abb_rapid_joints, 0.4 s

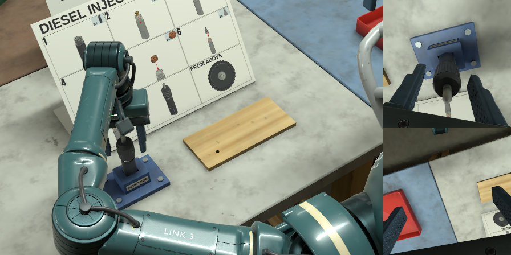R joints 144 31 -91 88 -42 115 -112, 327 -131 367, 0 0 -100, 0 100 0, 110. L joints 113 57 -103 91 -78 97 -170, 481 333 113, 0 0 -100, 40 92 0, 55. Torso joints 258. Base. Camera -317 545 978, 64 -28 -71, -47 -88 -7
T_ROB_R: MoveAbsJ [143.5,31.1,-91.3,88.2,-41.8,115.0,-112.2], vmax, fine, tool0;
T_ROB_R: g_MoveTo 110.0;
T_ROB_L: MoveAbsJ [113.0,57.2,-102.5,90.9,-77.5,96.7,-170.3], vmax, fine, tool0;
T_ROB_L: g_MoveTo 54.5;
Set_torso [258.2];
Set_base [0.0,0.0,0.0];

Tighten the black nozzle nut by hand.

T_ROB_L: MoveAbsJ [116.2,55.5,-100.4,87.7,-75.7,101.8,-168.7], vmax, fine, tool0;
T_ROB_L: g_MoveTo 69.6;
Set_base [-0.1,0.0,0.0];
